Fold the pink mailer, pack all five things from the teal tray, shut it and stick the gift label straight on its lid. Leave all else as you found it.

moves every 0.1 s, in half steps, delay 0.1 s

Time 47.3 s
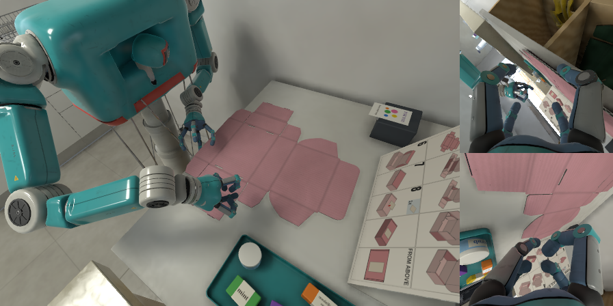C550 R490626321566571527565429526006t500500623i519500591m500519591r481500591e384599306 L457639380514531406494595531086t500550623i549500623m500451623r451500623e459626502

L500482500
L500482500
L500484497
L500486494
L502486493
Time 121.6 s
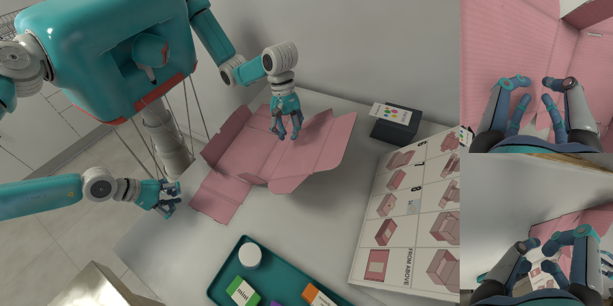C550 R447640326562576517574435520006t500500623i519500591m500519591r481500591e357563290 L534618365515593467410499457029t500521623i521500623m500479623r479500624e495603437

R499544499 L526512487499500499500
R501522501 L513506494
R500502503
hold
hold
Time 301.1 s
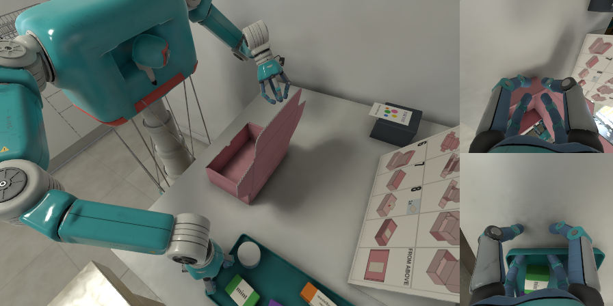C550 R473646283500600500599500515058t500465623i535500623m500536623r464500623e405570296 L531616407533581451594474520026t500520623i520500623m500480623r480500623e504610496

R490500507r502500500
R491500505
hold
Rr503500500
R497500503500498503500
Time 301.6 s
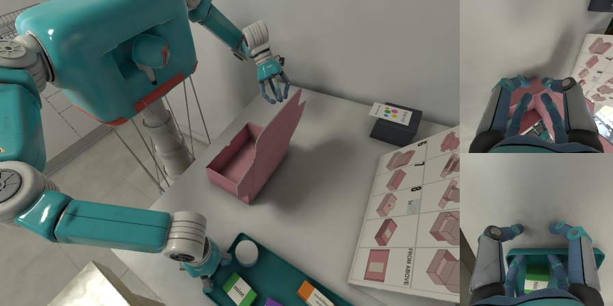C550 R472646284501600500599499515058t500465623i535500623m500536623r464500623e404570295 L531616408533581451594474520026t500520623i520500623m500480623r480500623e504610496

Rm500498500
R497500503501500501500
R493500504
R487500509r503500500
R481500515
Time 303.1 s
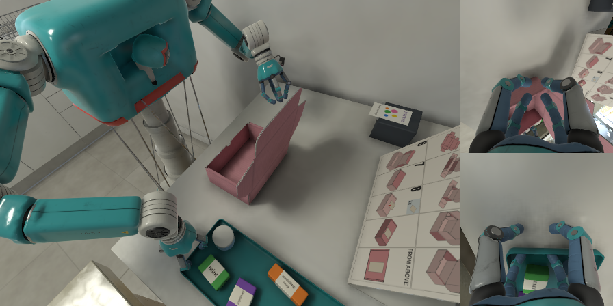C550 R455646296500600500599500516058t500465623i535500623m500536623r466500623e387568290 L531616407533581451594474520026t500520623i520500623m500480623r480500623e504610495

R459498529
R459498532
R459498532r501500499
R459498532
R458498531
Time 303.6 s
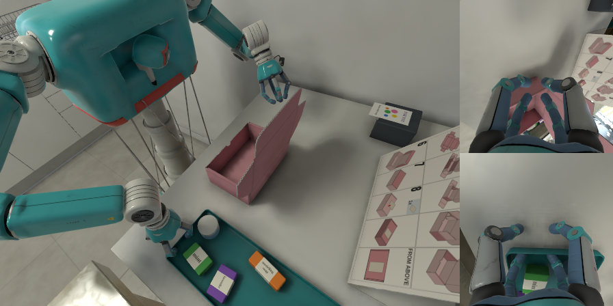C550 R445646303500600500599500516057t500465623i535500623m500535623r466500623e380566288 L531616407533581451594474520026t500520623i520500623m500480623r480500623e504610495

R458498531
R458498531r499500500
R459498532
R459496529r499500501
R459496526
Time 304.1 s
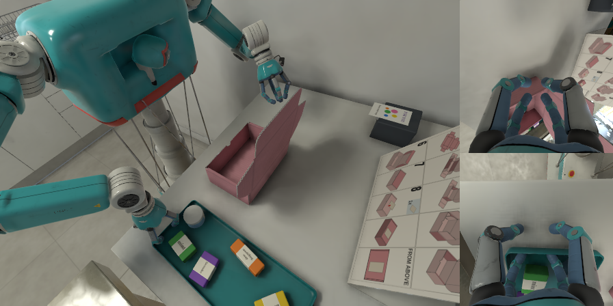C550 R434646311500600500599500516057t500465623i535500623m500535623r466500623e372565288 L531616407533581451594474520026t500520623i520500623m500480623r480500623e504610495

R461496528
R461496528
R462496529
R463496528m500497500
R466496525
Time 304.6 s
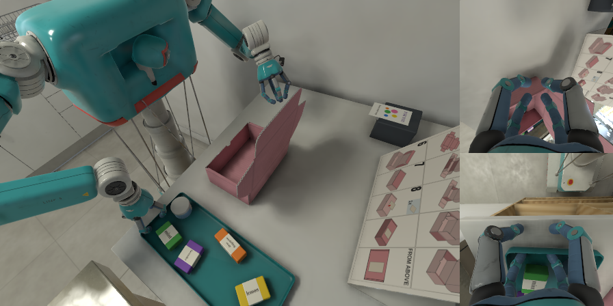C550 R424646319499600500599501516057t500465623i535500623m500535623r465500623e365564288 L531616407533581451594474520026t500520623i520500623m500480623r480500623e504610495

R468498524
R471498521
R471496521
R471498519
R474498516
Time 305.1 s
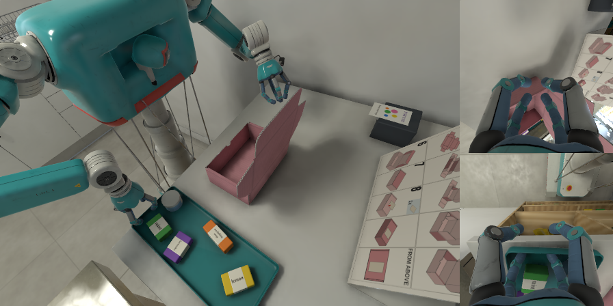C550 R416646325499600500599500516057t500465623i535500623m500535623r465500623e360564289 L531616407533581451594474520026t500520623i520500623m500480623r480500623e504610495

R477496516
R482496513
R490496507
hold
hold
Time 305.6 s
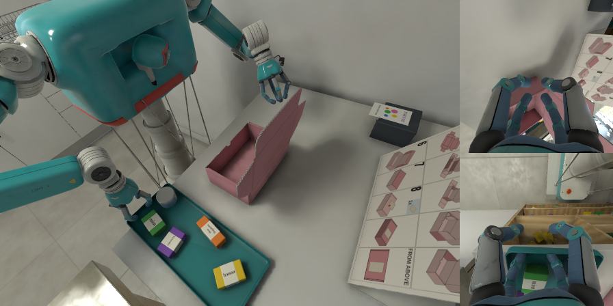C550 R412646327499600500599501516057t500465623i535500623m500535623r465500623e357564289 L531616408533581451594474520026t500520623i520500623m500480623r480500623e504610495

R500484500m500498499
R501468499
R501462499
R506464497t500497500i503500500m500503500r497500500
R514466498m500504501e512478495
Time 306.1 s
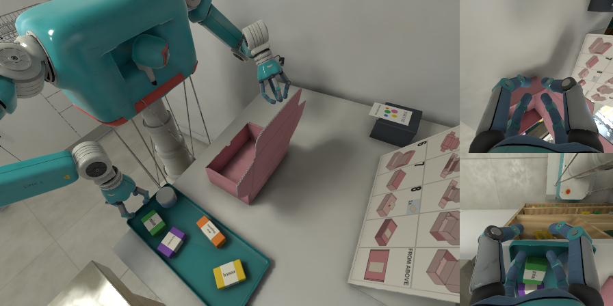C550 R412640327499600500599501516055t500465623i535500623m500533623r465500623e357560289 L531616408533581451594474520026t500520623i520500623m500480623r480500623e504610495

R523466501t500496500i504500500m500506501r496500500
R527466505t500497500i504500500m500505500r496500500
R527468505t500497500i504500500m500505500r496500500
R525468504t500496500i504500500m500505500r495500500
R525468504t500496500i504500500
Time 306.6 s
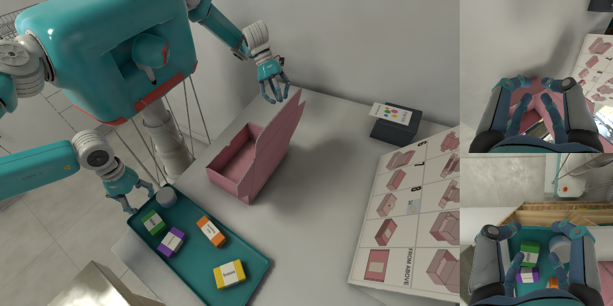C550 R418632328499600500599501516067t500460623i540500623m500540623r460500623e361557288 L531616408533581451594474520026t500520623i520500623m500480623r480500623e504609496

R531472507t500493500i507500500m500507500r493500500
R536474510t500496500i504500500m500504500r496500500
R543474512t500491500i510500500m500510500r490500500
R542476510
R525484507
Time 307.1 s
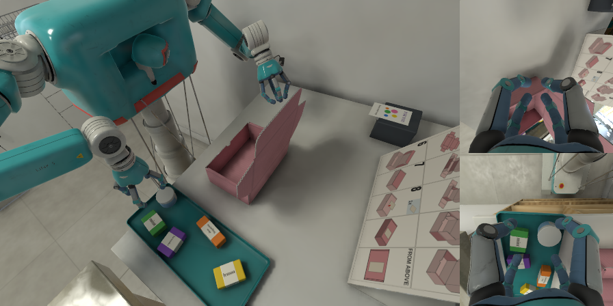C550 R428625330499600500599501516084t500451623i549500624m500549624r451500624e371557287 L531616408533581451594474520026t500520623i520500623m500480623r480500623e504609496

hold
hold
hold
R506506503t500502500i497500500m500497500r503500500
R512516508t500507500i493500500m500493500r507500500
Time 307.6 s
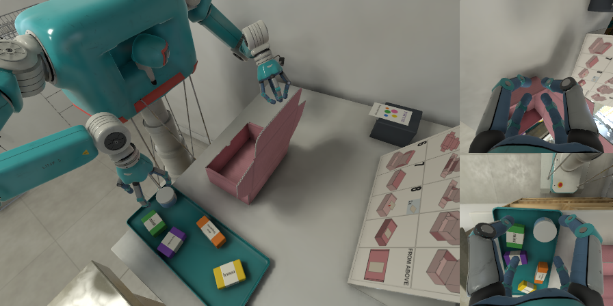C550 R430624330499600500599501516092t500448623i553500623m500553623r447500623e374557287 L531616408533581451594474520026t500520623i520500623m500480623r480500623e504609496

R514522509t500505500i498500500m500498500r502500500
R515526508i496500500m500496500r504500500
R515528508t500501500i496500500m500495500r504500500
R512530508m500496500
R507532505t500502500i495500500m500495500r505500500
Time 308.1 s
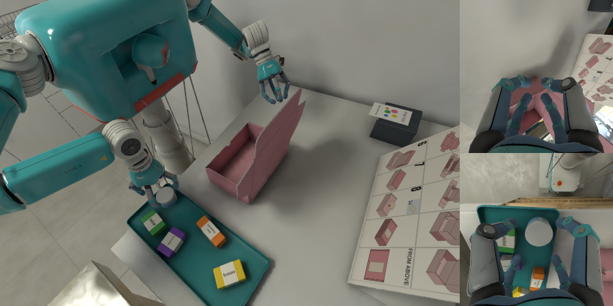C550 R435632332499600500599501516080t500453623i547500623m500546623r453500623e379563288 L531616408533581451594474520026t500520623i520500623m500480623r480500623e504609496

R504534502t500504500i495500499m500495499r505500499
R503534500t500514499i481500497m500481497r519500497
R499534499t500503500i495500500m500496500r505500500
R497526500i503500500m500503500r497500500
R499514501m500509501
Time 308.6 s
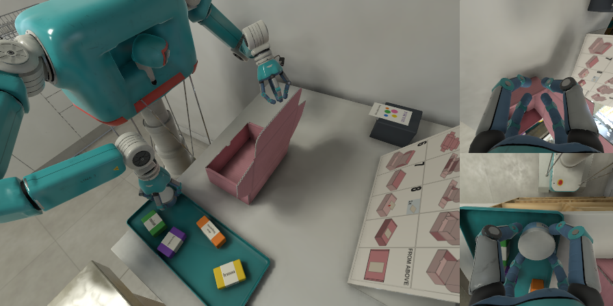C550 R436642332499600500599501516061t500461623i535500622m500535622r465500622e380569289 L531616408533581451594474520026t500520623i520500623m500480623r480500623e504609496

R500504500
Rt500499500
R499496501m500501500
R499496501
Rt500504500i496500500m500496500r504500500
Rt500505500i495500500m500495500
Rt500505500r505500500
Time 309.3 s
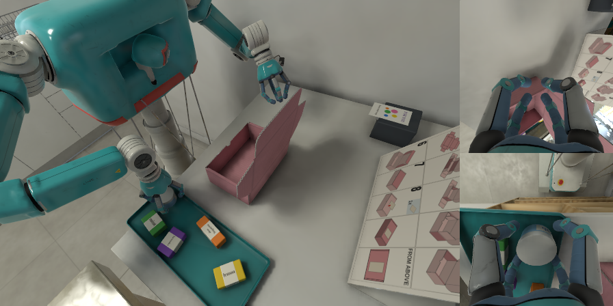C550 R436643332499600500599501516069t500459623i541500623m500541623r459500623e380571290 L531616408533581451594474520026t500520623i520500623m500480623r480500623e504609496

Rt500505500i495500500m500495500r505500500
Rt500505500i496500500m500495500r505500500
Rt500505500i496500500m500495500
Rt500505500i496500500m500495500r504500500
Rt500505500i496500500m500495500r504500500
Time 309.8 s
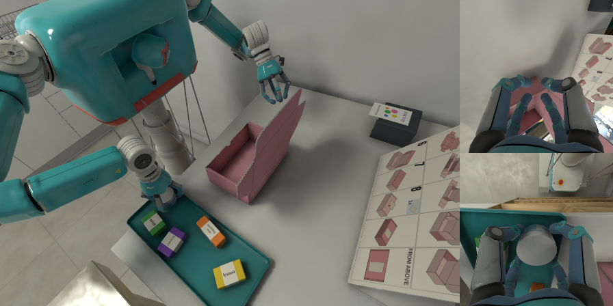C550 R436643332499600500599501516053t500468623i535500623m500534623r465500623e380571290 L531616408533581451594474520026t500520623i520500623m500480623r480500623e504609496

Rt500505500i496500500m500495500r504500500
Rt500499500i496500500m500499500r504500500
Rt500501499i499500500m500498499r501500500
Rt500505498i495500499m500493498r505500499
Rt500510497i490500497m500488496r510500497
Rt500511497i487500496m500485496r513500496
hold
R499492501
R499478501
R500458500
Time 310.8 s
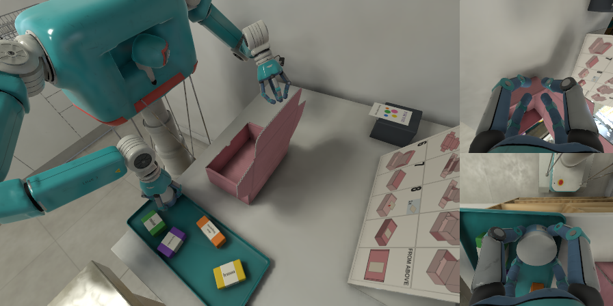C550 R435643332499600500599501516049t500470623i531500623m500532623r469500623e380571290 L531616407533581451594474520026t500520623i520500623m500480623r480500623e504609496

R501440501
R500428503
R501424501
R506428503e509456492
R521440511
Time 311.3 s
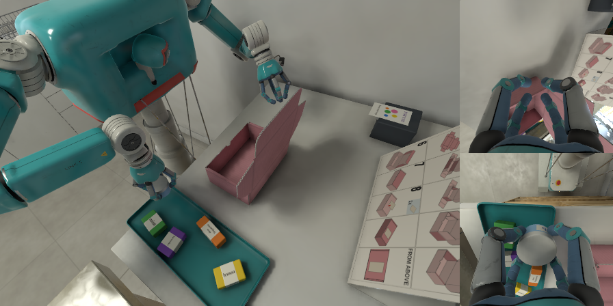C550 R436624333500600500599500516049t500470623i531500623m500532623r469500623e381560287 L531616407533581451594474520026t500520623i520500623m500480623r480500623e504610495

R539454519
R553474525
R561490528
R565496530
R564496528
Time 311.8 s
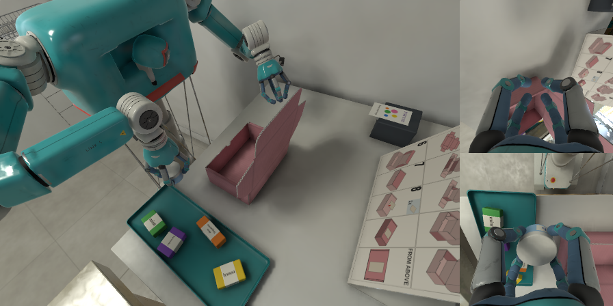C550 R451619339499600500599501516049t500470623i531500623m500532623r469500623e397560291 L531616407533581451594474520026t500520623i520500623m500480623r480500623e504610495

R562496527
R560496527
R561498528
R564498528
R564496528
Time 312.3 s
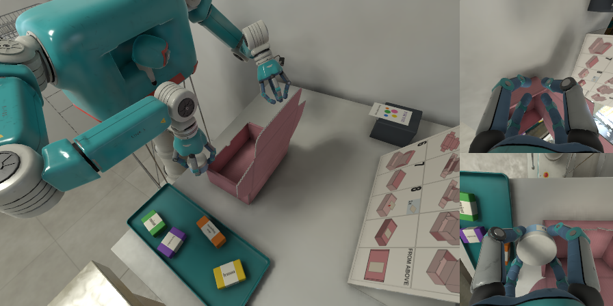C550 R466619346499600500599501516049t500470623i531500623m500532623r469500623e411562297 L531616407533581451594474520026t500520623i520500623m500480623r480500623e504610495

R562494530499502499500
R562496530
R565498530
R565498530
R564496528
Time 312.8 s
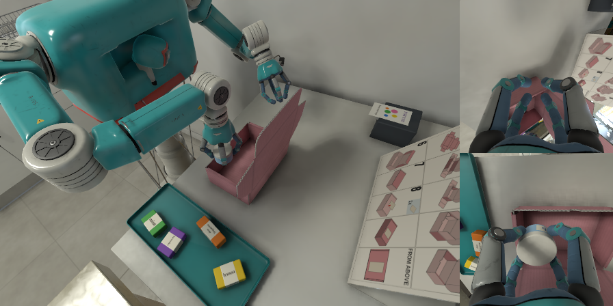C550 R486619354499600500599501515049t500470623i531500623m500532623r469500623e429563310 L531616407533581451594474520026t500520623i520500623m500480623r480500623e504610495

R562496527
R561500528
R553518525
R537540520
R518554511e512522527
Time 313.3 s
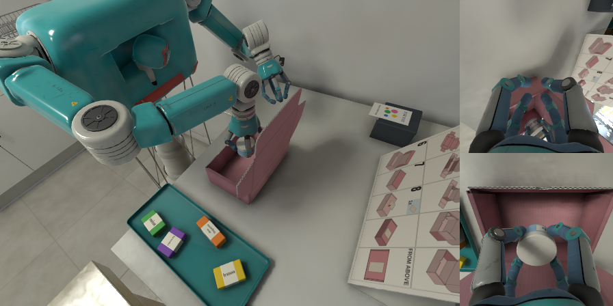C550 R501623360499600500599501515049t500470623i531500623m500532623r469500623e438563321 L531616408533581451594474520026t500520623i520500623m500480623r480500623e504610495

R503562506e501528516
R497564503e495534513
R499560501e497534514
R499546501e497524511
R497528500
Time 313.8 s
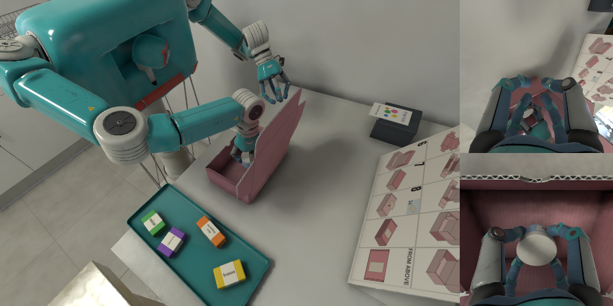C550 R502640361499600500599501515049t500470623i531500623m500532623r469500623e440571327 L531616408533581451594474520026t500520623i520500623m500480623r480500623e504610495

R499510499
hold
R499496501
hold
R499496501
R499498501
R499502501
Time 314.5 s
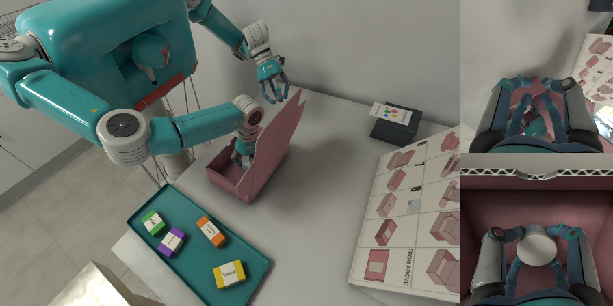C550 R502643361500600500599500515049t500470623i531500623m500532623r469500623e439574328 L531616407533581451594474520026t500520623i520500623m500480623r480500623e504610495

R499504501
R499502501
R499496501
hold
hold
hold
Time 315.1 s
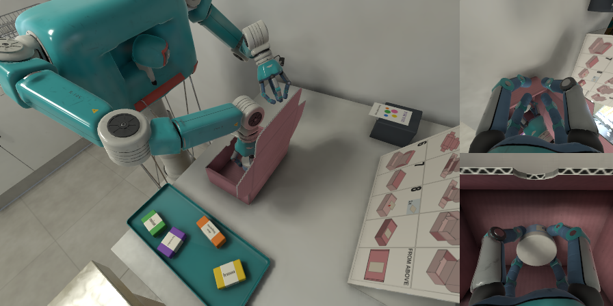C550 R502644361500600500599500515049t500470623i531500622m500532623r469500623e439574329 L531616408533581451594474520026t500520623i520500623m500480623r480500623e504610495

hold
hold
Rt500507499i491500498m500490498r509500498
Rt500502499i497500499m500497499r503500499
Rt500499500i501500500m500501500r499500500
Rt500498500i502500500m500502500r498500500
Rt500497500i503500500m500503500r497500500
Rt500495500i504500500m500504500r496500500
Rt500490500i509500500m500509500r491500500
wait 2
